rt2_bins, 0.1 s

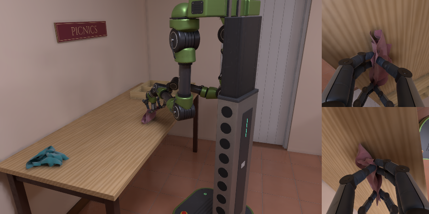R 530 -63 102, 28 10 -95, -96 -3 -29, 0, tips 0 -7 143, 12 7 145, -12 9 145. L 530 50 100, 28 -10 -95, 96 -5 29, 2, tips 0 9 144, 12 -10 145, -12 -9 145. Base. Camera -670 1197 726, 65 -68 -34, -73 -68 -3

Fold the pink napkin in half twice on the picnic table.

0 123 128 122 127 124 127 255 128 128 128 128 128 128 128 128 128 123 128 123 128 123 127 255 128 128 128 128 128 128 128 128 128 128 128 128
